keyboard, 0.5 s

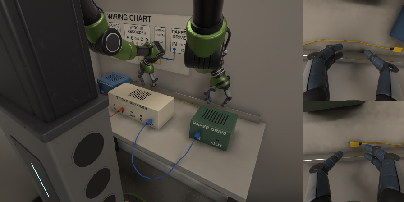R 315 490 785, 2 100 4, -83 -1 56, 51, tips 0 -34 146, 12 34 146, -12 34 146. L -32 499 1019, 3 100 4, -82 0 58, 52, tips 0 35 146, 12 -34 146, -12 -34 147. Base. Camera 561, -1 52 86, 100 2 0

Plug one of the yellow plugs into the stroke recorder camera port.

R> f7 L> f1
